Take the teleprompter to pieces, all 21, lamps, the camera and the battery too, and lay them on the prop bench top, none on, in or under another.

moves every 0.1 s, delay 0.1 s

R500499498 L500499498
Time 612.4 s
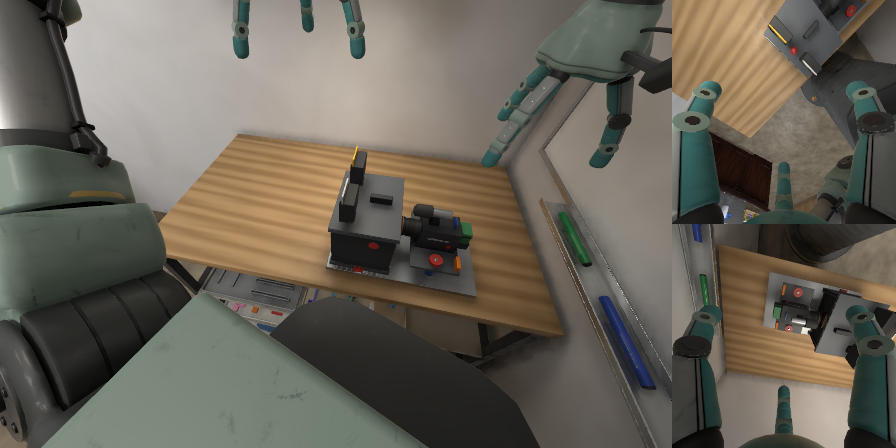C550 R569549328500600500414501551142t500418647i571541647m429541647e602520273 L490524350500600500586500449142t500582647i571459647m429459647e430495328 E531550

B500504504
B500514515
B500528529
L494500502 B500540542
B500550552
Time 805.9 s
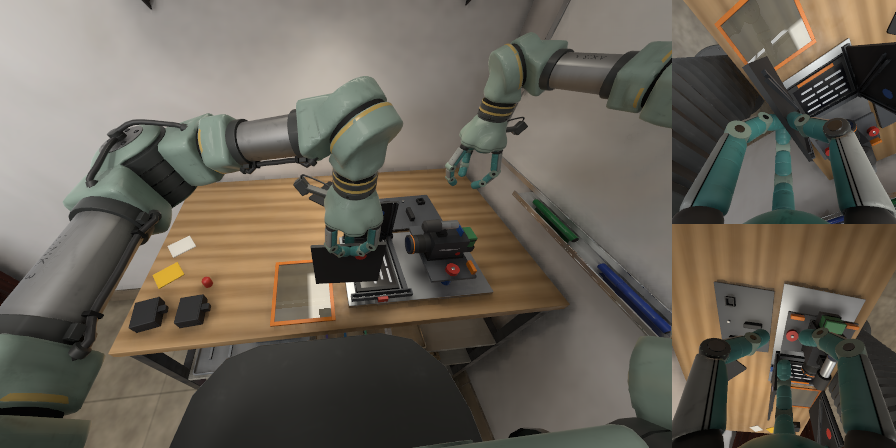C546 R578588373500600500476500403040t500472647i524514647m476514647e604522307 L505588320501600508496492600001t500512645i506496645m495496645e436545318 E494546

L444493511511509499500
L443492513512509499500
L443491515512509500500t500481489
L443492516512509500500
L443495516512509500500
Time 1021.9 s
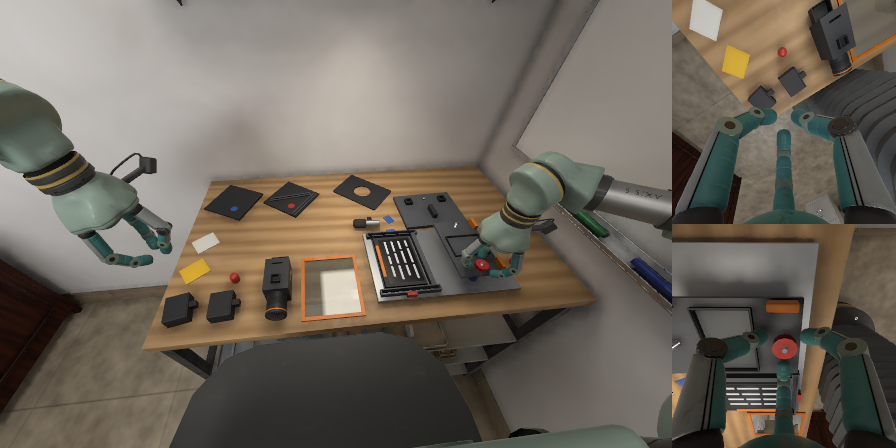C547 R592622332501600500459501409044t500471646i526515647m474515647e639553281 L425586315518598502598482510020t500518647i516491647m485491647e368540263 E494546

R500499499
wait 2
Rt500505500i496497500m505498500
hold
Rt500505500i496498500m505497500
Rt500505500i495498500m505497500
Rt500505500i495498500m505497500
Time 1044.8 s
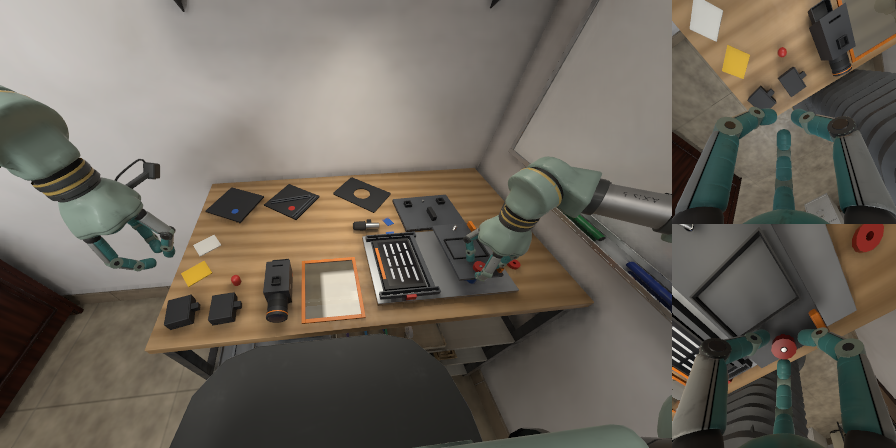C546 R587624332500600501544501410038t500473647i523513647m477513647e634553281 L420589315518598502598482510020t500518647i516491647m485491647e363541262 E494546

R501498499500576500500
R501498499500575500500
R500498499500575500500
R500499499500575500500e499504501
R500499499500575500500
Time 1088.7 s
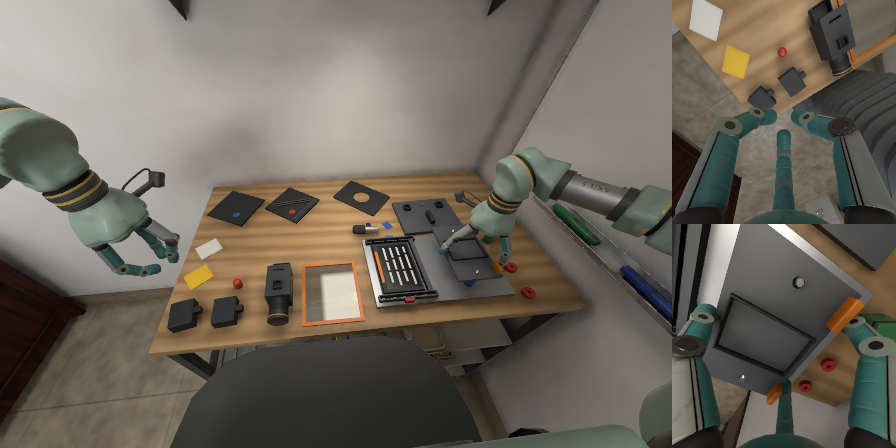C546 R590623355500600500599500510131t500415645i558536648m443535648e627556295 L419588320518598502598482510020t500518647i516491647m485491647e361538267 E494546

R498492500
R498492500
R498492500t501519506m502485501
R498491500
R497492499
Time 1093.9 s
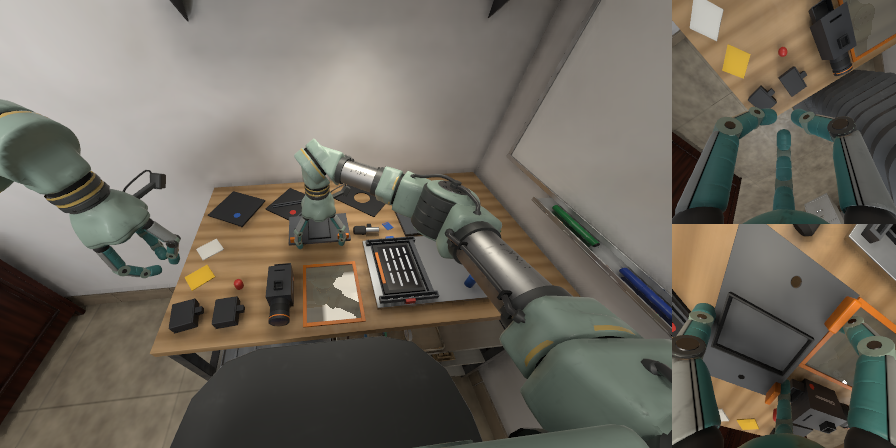C546 R488633368500600501510501401130t500413645i557534648m443533648e547574328 L419593318518598502598482509020t500518647i516491647m485491647e361543266 E494546

R500518498
R500514498e495504499
R500509499
hold
R501501499
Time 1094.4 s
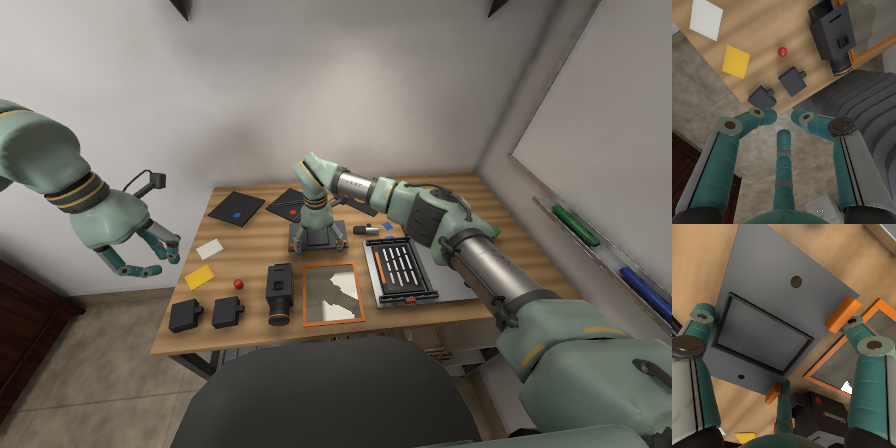C546 R487641368500600501509501400130t500413645i557534648m443533648e545577327 L419593318518598502598482509020t500518647i516491647m485491647e361543266 E494546

hold
hold
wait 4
R502497499
R503497499
hold
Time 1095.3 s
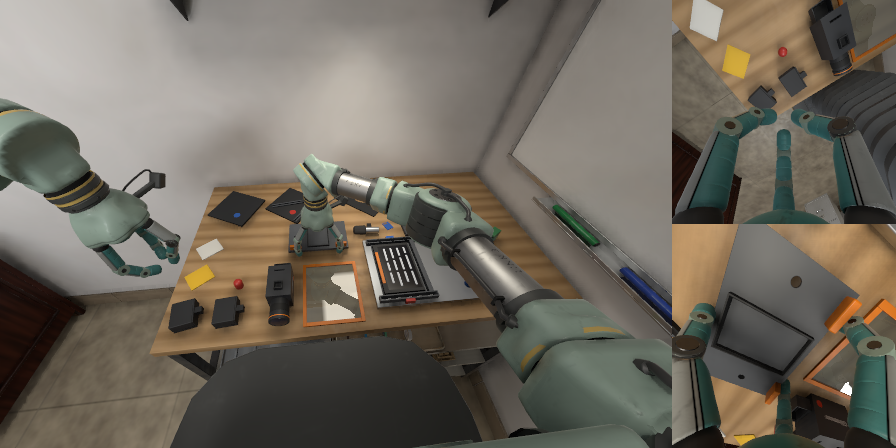C546 R487641368500600501509501400130t500413645i557534648m443533648e545577327 L419593318518598502598482509020t500518647i516491647m485491647e361543266 E494546

hold
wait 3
R501499498
hold
R501500498
R501500499
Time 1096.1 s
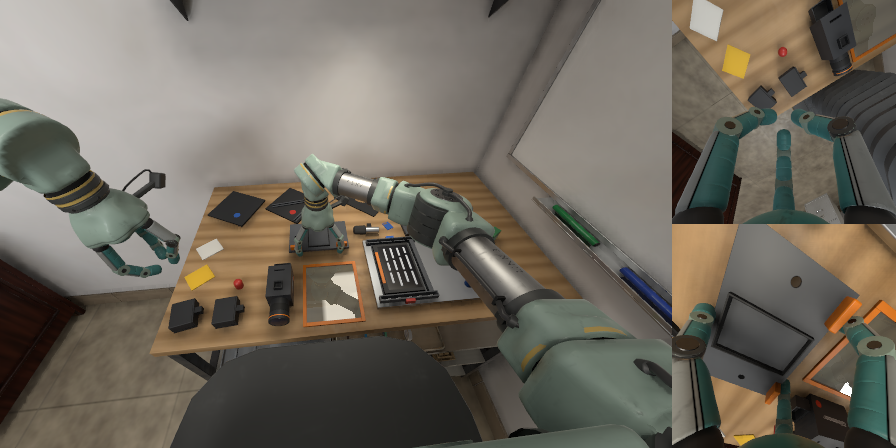C546 R488641368500600501509501400130t500413645i557534648m443533648e545577327 L419593318518598502598482509020t500518647i516491647m485491647e361543266 E494546

R500501499
R500501499
R501502499
R501502499
R501502499
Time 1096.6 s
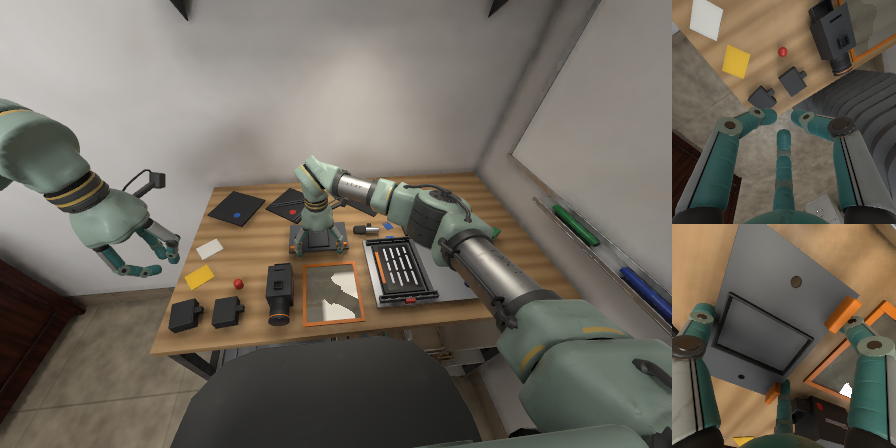C546 R487642368500600501509501400130t500413645i557534648m443533648e545578327 L419593318518598502598482509020t500518647i516491647m485491647e361543266 E494546

R501502499
R501501499
R501502499
R500502499
R500502499
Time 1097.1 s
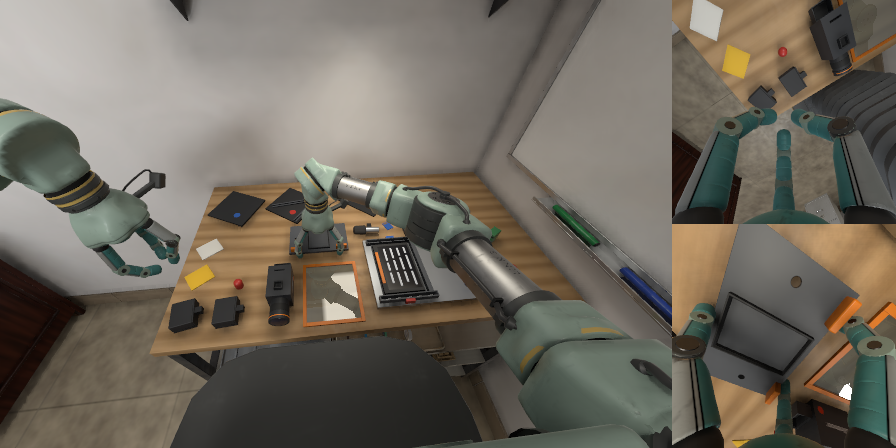C546 R487644368500600501509501400130t500413645i557534648m443533648e545579326 L419593318518598502598482509020t500518647i516491647m485491647e361543266 E494546

R501498499
hold
hold
hold
hold
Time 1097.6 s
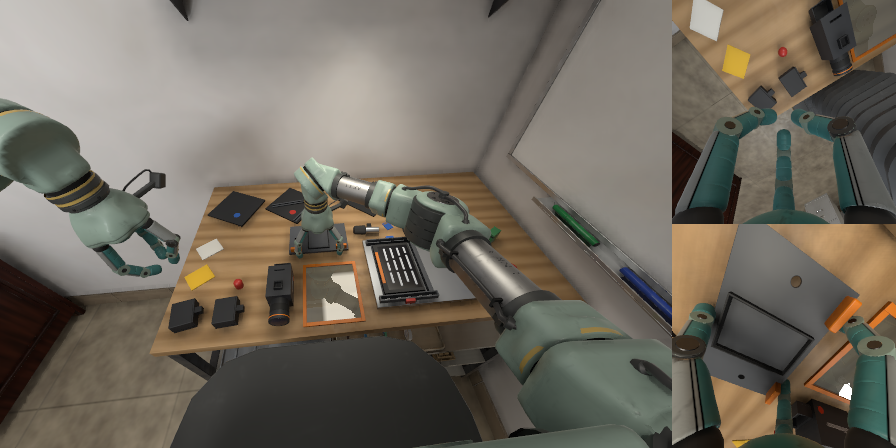C546 R487644368500600501509501400130t500413645i557534648m443533648e544579326 L419593318518598502598482509020t500518647i516491647m485491647e361543266 E494546

hold
R501498499500500500500t500512505i498495501m502495501
Rt500501500i501500500m500501500
Rt500499500i502501500m499501500
Rt500497499i503501500m497500500
Rt500496499i504501500m496501500
R501499499t500495497i511505499m488506499
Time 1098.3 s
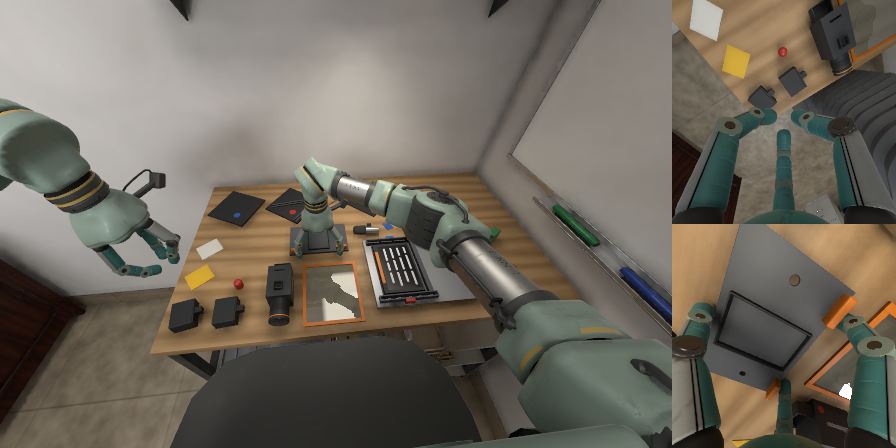C546 R487644368500600501509501400134t500411644i559536648m442535648e544578326 L419593318518598502598482509020t500518647i516491647m485491647e361543266 E494546

Rt500492494i517509494m481510494
Rt500497496i515508493m484509493
Rt500501499i510505494
hold
Rt500502501
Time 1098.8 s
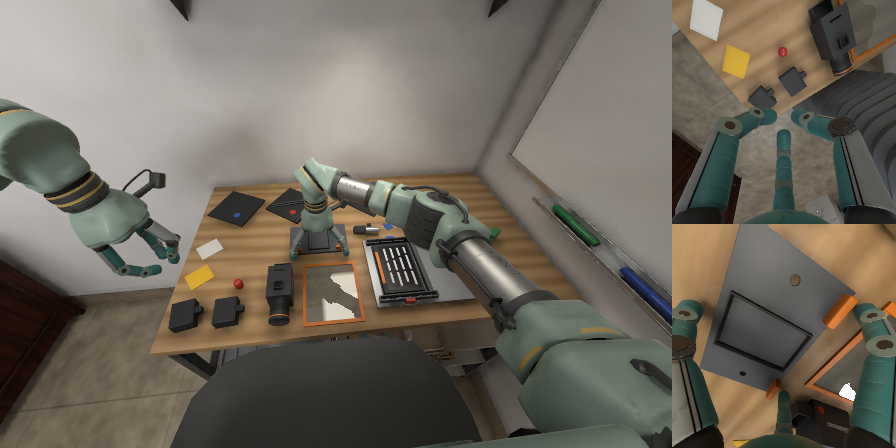C546 R487644368500600501509501400142t500405639i577545642m422545642e544579326 L419593318518598502598482509020t500518647i516491647m485491647e361543266 E494546

Rm499500499
Rt500501501
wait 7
R501495499
R502491499
R502484499
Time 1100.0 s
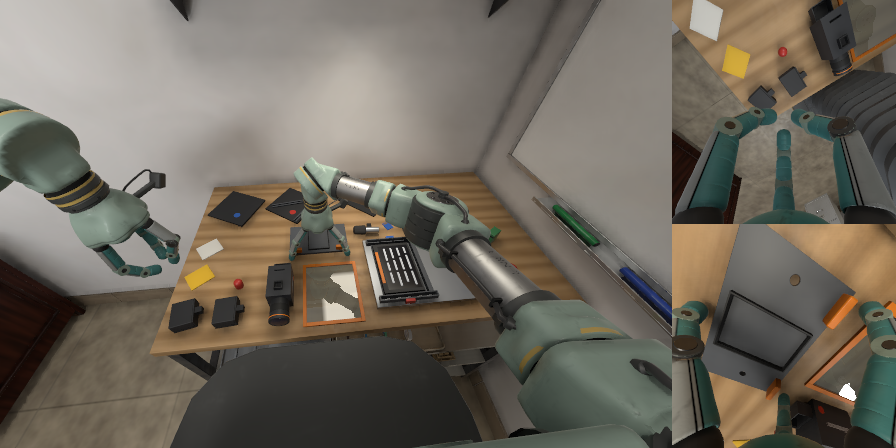C546 R487644368500600501509501400142t500408641i579546641m421546641e544578327 L419593318518598502598482509020t500518647i516491647m485491647e361543266 E494546

R503479499
R502475499
R501474498
R500478498
R500483498
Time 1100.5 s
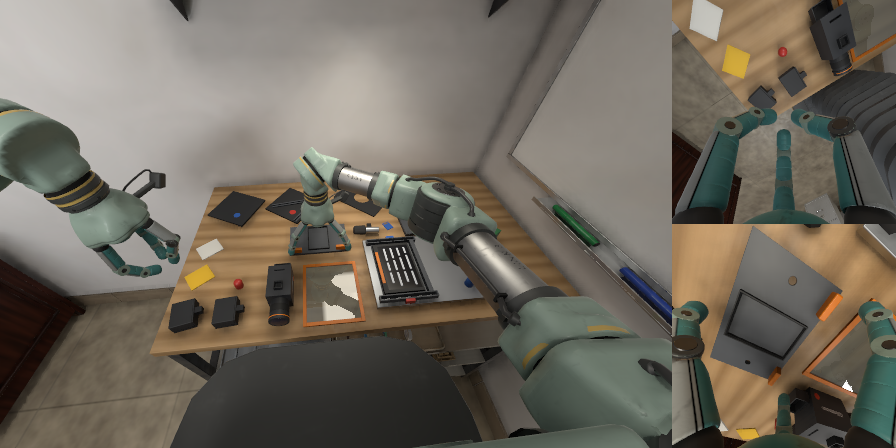C546 R488636368500600501509501400142t500408641i579546641m421546641e546574328 L419593318518598502598482509020t500518647i516491647m485491647e361543266 E494546

hold
hold
hold
hold
R504494498500499501500t500506503i496498502m502499502
R508490498500497501500t500513506i490494506m509495506
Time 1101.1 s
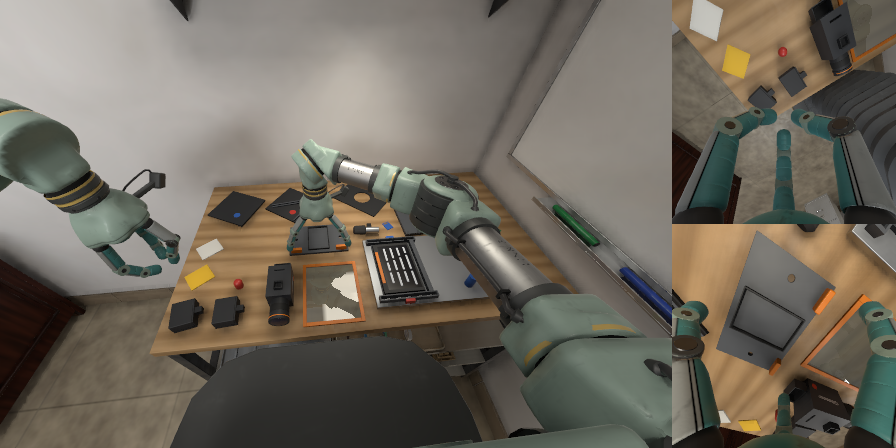C546 R487633368500600501509501400142t500408641i579546641m421546641e546572328 L419593318518598502598482509020t500518647i516491647m485491647e361543266 E494546

R517482497500494500500t500512505m510495506
R526477497500491500500t500508503i492495504m510494504
R536473497500488500500t500504501i491495501m509495502
R545473496500485500500t500503500i489494500m511493500
R553477497500483500500t500504500i490495500m510494500
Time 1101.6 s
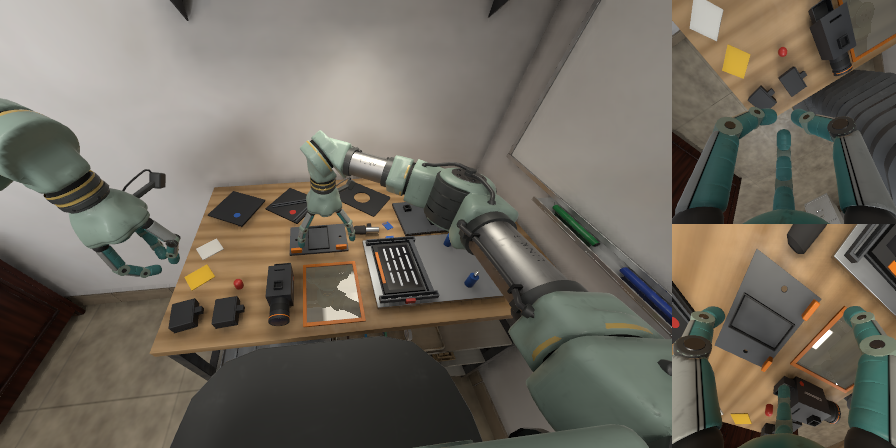C546 R494627367500600501517501402139t500422647i567538647m433539647e554568329 L419593318518598502598482509020t500518647i516491647m485491647e361543266 E494546

R559483497499481500500t500508500i490495500m509495500
R563489498499480500500t500510500i490494500m510494500
R566493498499479500500t500509500i490494500m510494500e554495489
R568496498500479500500t500508500i490494500m510494500
R570497499500479500500t500508500i490494500m510494500
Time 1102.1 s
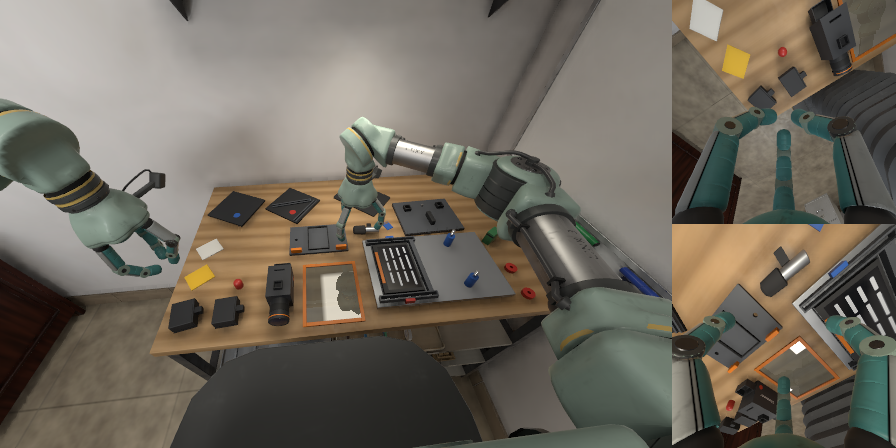C546 R515620367499600501541501409106t500434647i550529647m449529647e574562327 L419593318518598502598482509020t500518647i516491647m485491647e361543266 E494546

R571497499500479500500t500508500i490494500m510494500
R570496500500479500500t500509500i490494500m510494500
R569496499500480500500t500510500i490494500m510494500
R566495499500480500500t500510500i489494500m511494500
R566495498500479500500t500510500i490494500m510494500
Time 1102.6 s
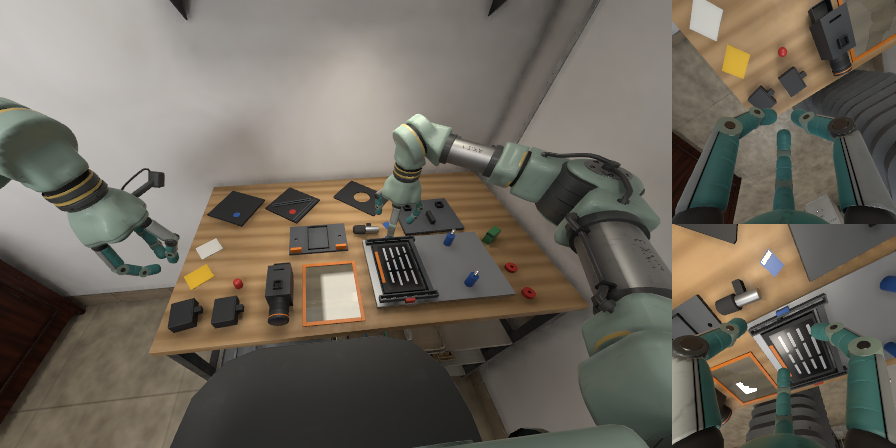C546 R541614370499600501566501425074t500447647i536521647m464521647e595554324 L419588320518598502598482510020t500518647i516491647m485491647e361538267 E494546

R565495498500479500500t500512500i495497500m505497500
R563496498500480499500t500512500i497498500m504498500
R560498499500481499500t500513500
R555503500500483500500t500503499i495497498m506497498
R549509499500486500500t500503500i499500500m501500500
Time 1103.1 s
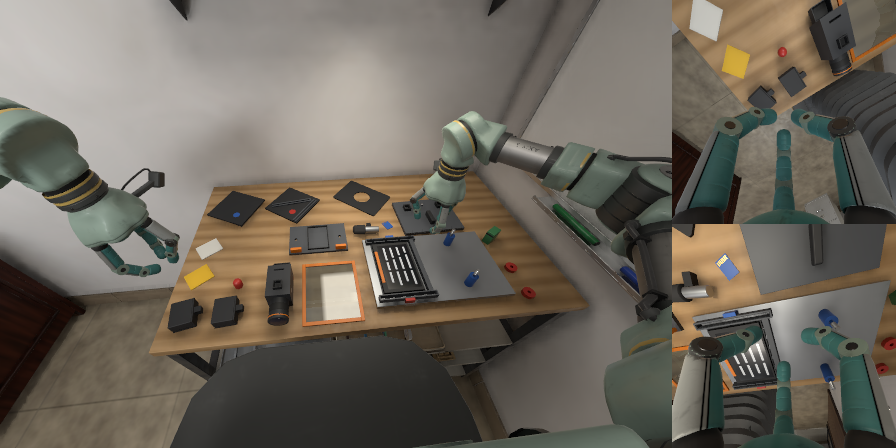C546 R566613370499600501584501445048t500466647i527515647m473515647e609550315 L419588320518598502598482510020t500518647i516491647m485491647e361538267 E494546

R540516500500490500500t500502500
R531521500500493500500
R521524500
R513523500500497500500
R507522500
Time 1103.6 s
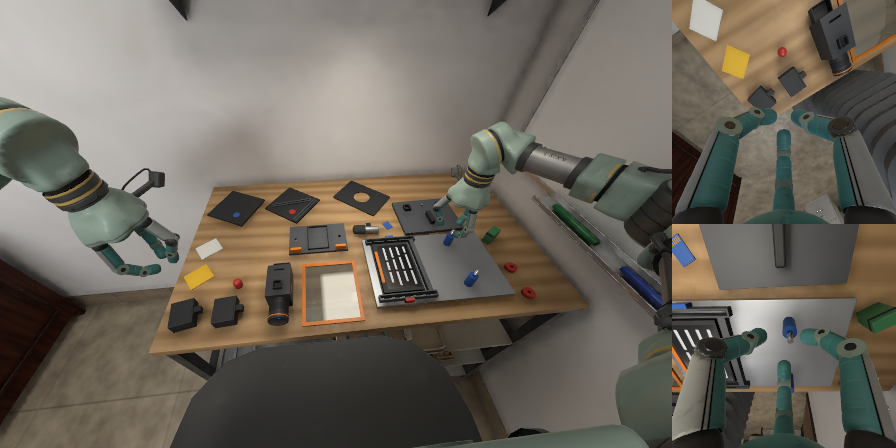C546 R581619371499600500591501458044t500469647i525515647m475515647e615552309 L419588320518598502598482510020t500518647i516491647m485491647e361538268 E494546

R503521499
R501519499
R500516499
R499512500
R499508499
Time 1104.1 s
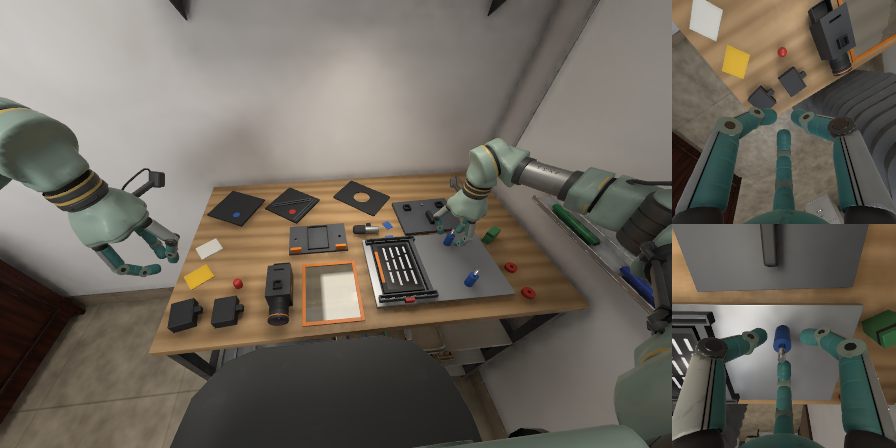C546 R583628371499600500591501459044t500470647i525515647m475515647e615557309 L419588320518598502598482510020t500518647i516491647m485491647e361538268 E494546

hold
R500501499
hold
hold
hold
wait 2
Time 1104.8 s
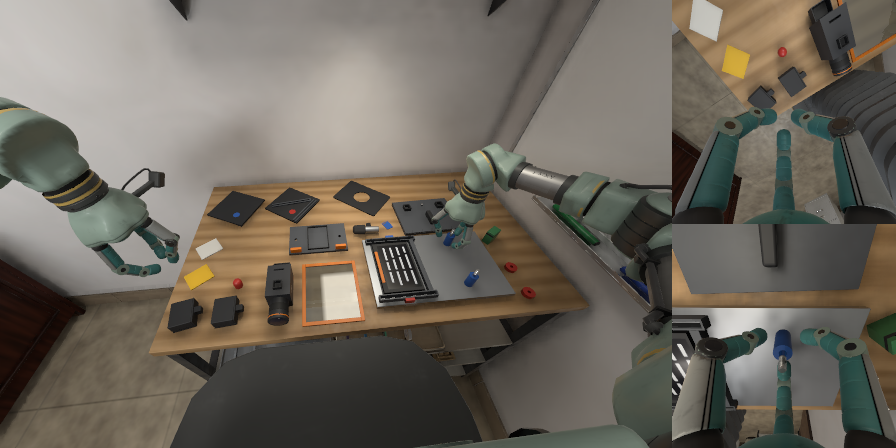C546 R583630371499600500591501459044t500470647i525515647m475515647e615558309 L419588320518598502598482510020t500518647i516491647m485491647e361538268 E494546

R499499499
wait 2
Rt500506500i495497500m505497500
hold
Rt500506500i495497500m505497500
Rt500506500i495497500m505497500
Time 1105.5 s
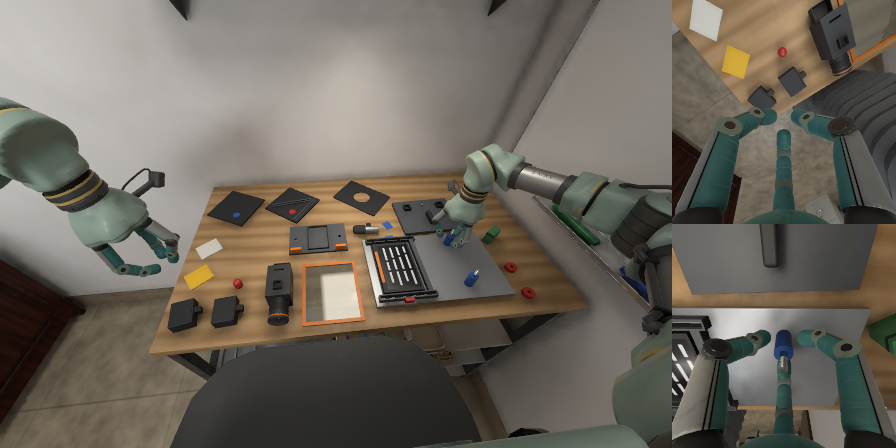C546 R583630371499600500591501459034t500475647i522513647m478513647e615558309 L419588320518598502598482510020t500518647i516491647m485491647e361538268 E494546

Rt500506500i495497500m505497500
Rt500506500i495497500m505497500
Rt500506500i495497500m505497500
Rt500506500i495497500m505497500
Rt500501500i495497500m501499500
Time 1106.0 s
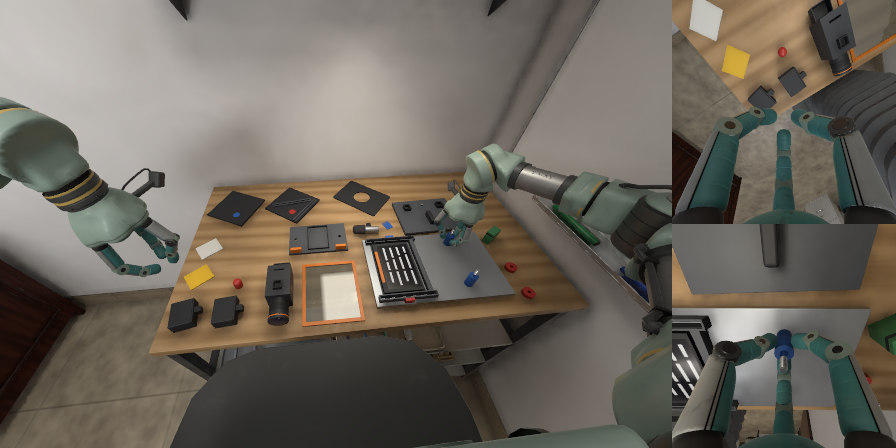C546 R583630371499600500591501459019t500483647i515509647m485509647e615558309 L419588320518598502598482510020t500518647i516491647m485491647e361538268 E494546

Rt500504498i495497497m505497497
Rt500508496i491494494m510494494
hold
Rt500508496
hold
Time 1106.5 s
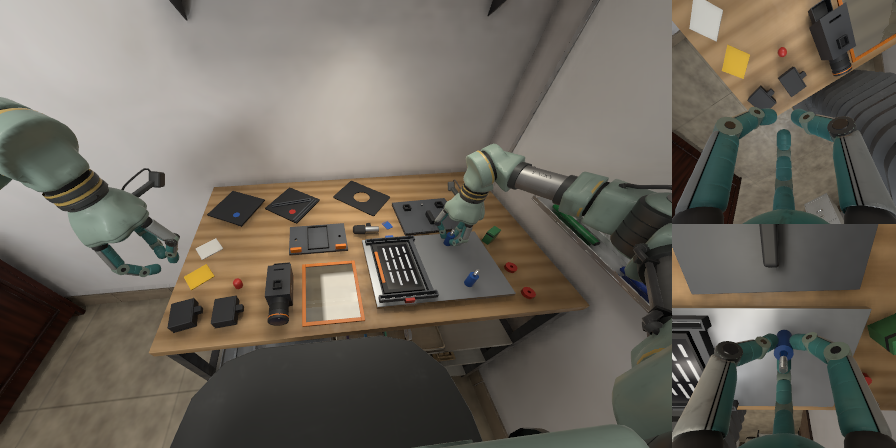C546 R583630371499600500591501459016t500484647i514508647m486508647e615558309 L419588320518598502598482510020t500518647i516491647m485491647e361538268 E494546

R500499500
hold
hold
R499499500
hold
hold
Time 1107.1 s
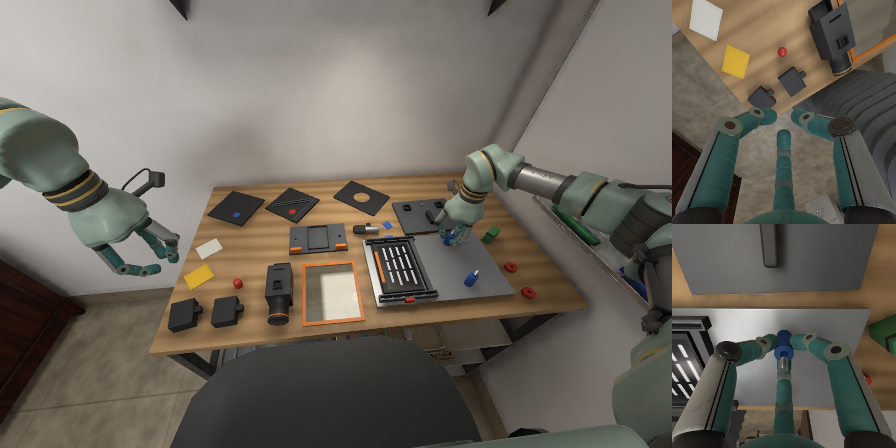C546 R583630371499600500591501459016t500484647i514508647m486509647e615558310 L419588320518598502598482510020t500518647i516491647m485491647e361538268 E494546

Ri491493495m510493495
Rt500509496i490493494m511493494
Rt500510495i488492493m513492493
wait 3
R500498500
R500497500
R500496501
R500495501
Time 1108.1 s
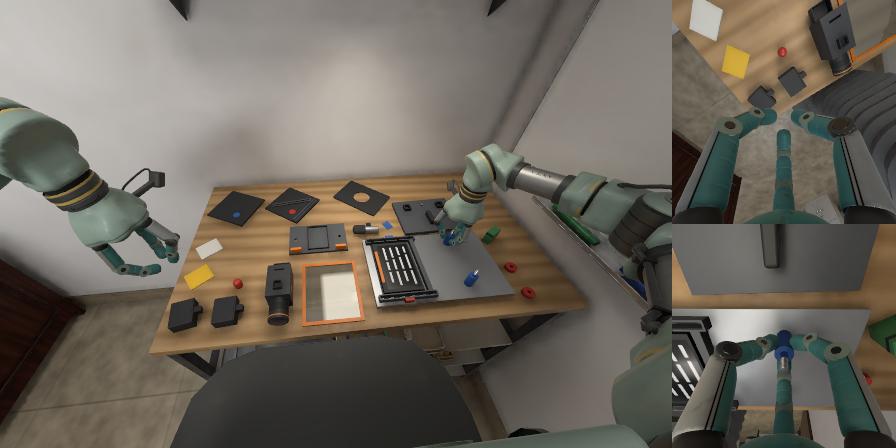C546 R583630372499600500591501459016t500485646i513509646m486509647e614558310 L419588320518598502598482510020t500518647i516491647m485491647e361538268 E494546

R499494501
R499493501
R499493500
R500492500
R500491500t500509496i489491494
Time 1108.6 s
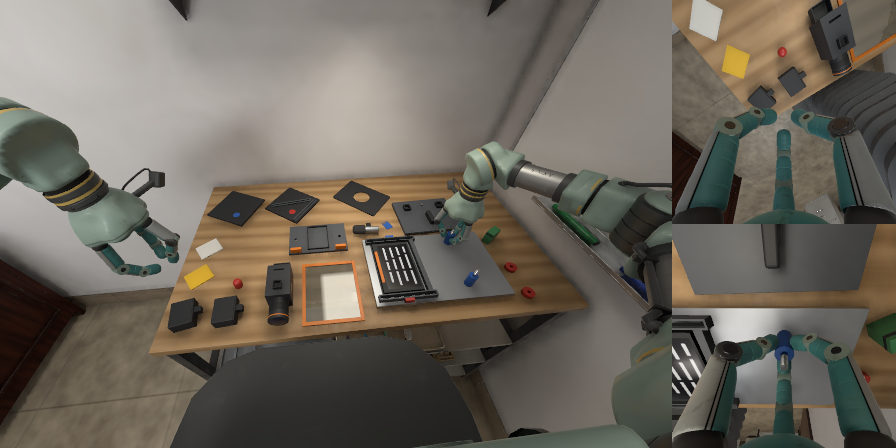C546 R583629372499600500591501459016t500485646i513509646m485509647e614557310 L419588320518598502598482510020t500518647i516491647m485491647e361538268 E494546

R500490500
R500490500
R499490500
R499490500
R499490500
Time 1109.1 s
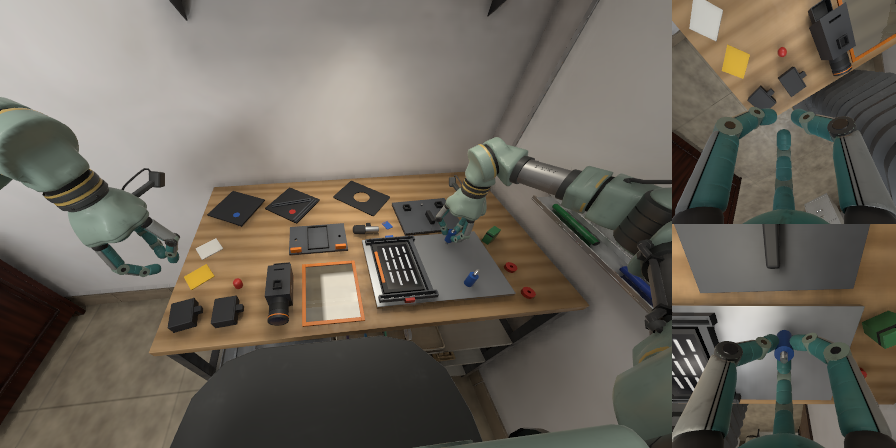C546 R583626372499600500591501459016t500485646i513509647m486509647e615556310 L419588320518598502598482510020t500518647i516491647m485491647e361538268 E494546

R499490499
R499490499
R499490499
R499490499
R500490498
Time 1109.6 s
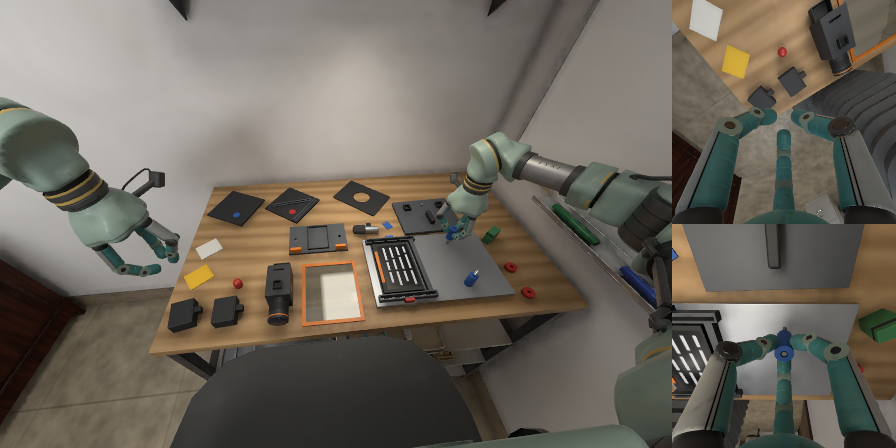C546 R583624371499600500591501459016t500485646i513509647m486509647e615555309 L419588320518598502598482510020t500518647i516491647m485491647e361538268 E494546

R500489499
R500489499
R499489500t500508496i491492494m511493494
R499490500t500507497i493493495m509494495
R499491500
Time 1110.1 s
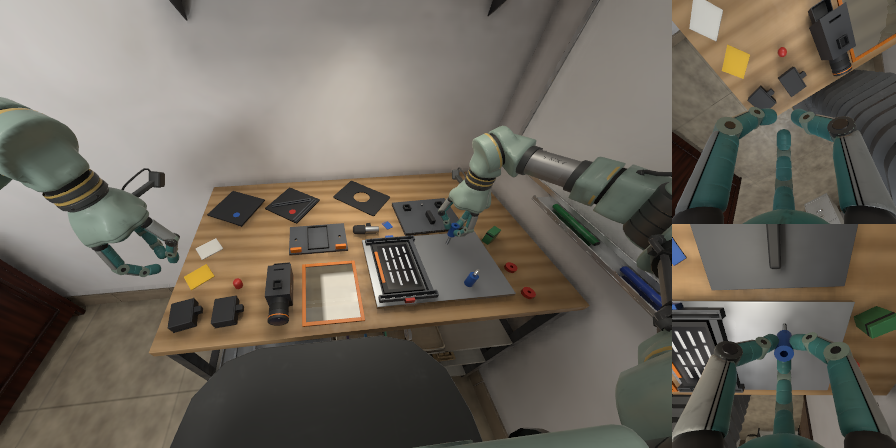C546 R583620371499600500591501459016t500484646i514508647m486508647e615553309 L419588320518598502598482510020t500518647i516491647m485491647e361538268 E494546

R499491500i491493495m510494495
R499490500t500509496i490492494m512493494
R500490499t500510495i489492493m513492493
R500490499
R500490498i489492494m512492493
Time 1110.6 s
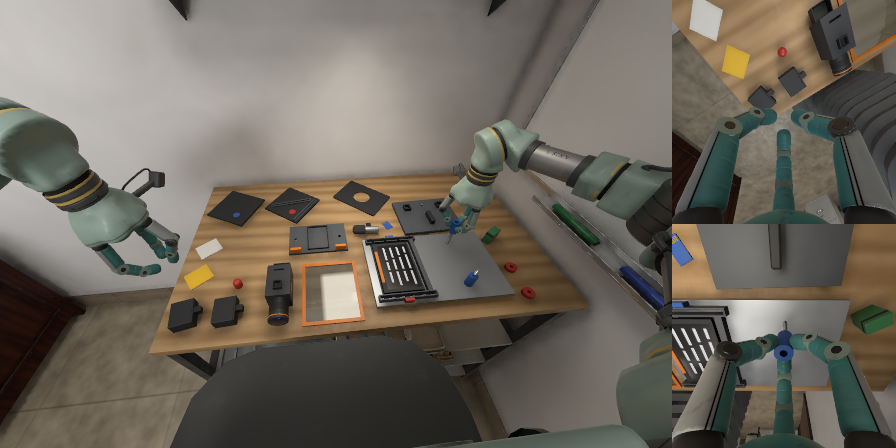C546 R582617372499600500591501459016t500484647i514508646m486508646e615551309 L419588320518598502598482510020t500518647i516491647m485491647e361538268 E494546

R500490498
R500490498
R500490499
R501491499
R501492499
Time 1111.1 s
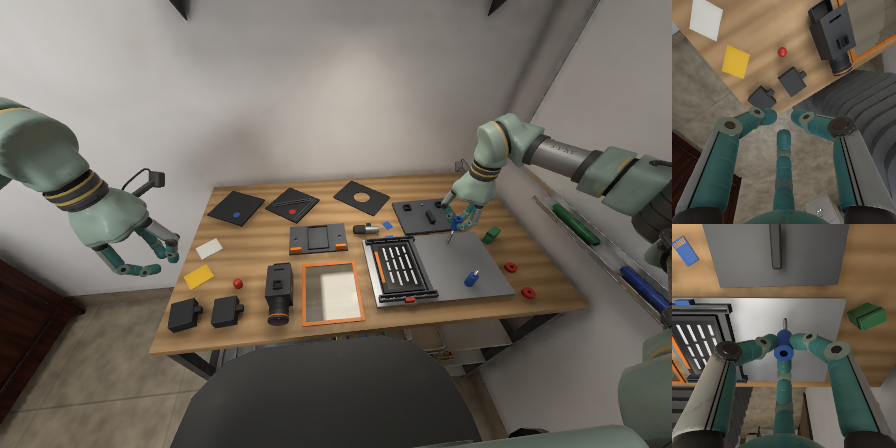C546 R583614371499600500591501459016t500484646i514508646m486508646e616550309 L419588320518598502598482510020t500518647i516491647m485491647e361538268 E494546

R501493499
R500494499
R500495499
hold
hold
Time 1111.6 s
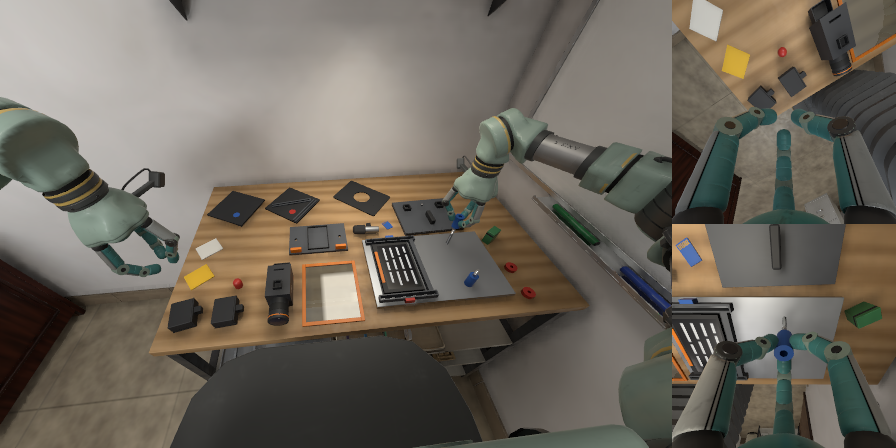C546 R583612371499600500591501459016t500484646i514508646m486508646e616548309 L419588320518598502598482510020t500518647i516491647m485491647e361538268 E494546

hold
R504498498
R510499497
R521499493
R532500490
R542501486
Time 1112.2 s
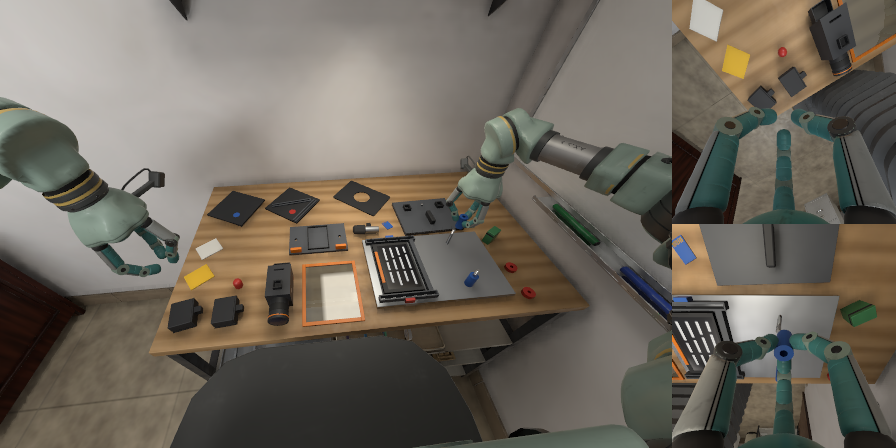C546 R586612371499600500591501459016t500484646i514508646m486508646e617548308 L419588320518598502598482510020t500518647i516491647m485491647e361538267 E494546

R549503484i488493494m511492494
R554506484
R557510486500500499500
R557513488
R553516489
